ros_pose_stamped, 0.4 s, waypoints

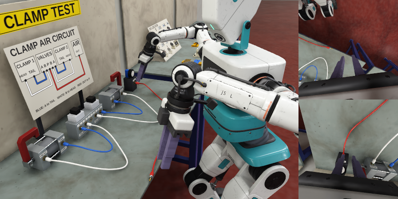R 353 -534 96, 31 -20 -93, 54 84 0, 30. L 438 320 192, 24 0 -97, 0 100 0, 30. Base. Camera 583 867 677, -18 -87 -46, -98 22 -4
right_pose: {position: {x: 0.3532, y: -0.5338, z: 0.0961}, orientation: {x: 0.279, y: 0.942, z: -0.053, w: 0.179}}
right_gripper: {position: 0.0300}
left_pose: {position: {x: 0.4379, y: 0.3202, z: 0.1921}, orientation: {x: -0.001, y: 0.992, z: 0.001, w: 0.123}}
left_gripper: {position: 0.0300}
base: {forward: 0.0000, left: 0.0000, turn_left: 0.000}

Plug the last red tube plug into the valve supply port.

right_pose: {position: {x: 0.3705, y: -0.3670, z: 0.1021}, orientation: {x: 0.092, y: 0.978, z: -0.016, w: 0.186}}
left_pose: {position: {x: 0.4382, y: 0.3203, z: 0.1919}, orientation: {x: -0.001, y: 0.992, z: 0.001, w: 0.122}}
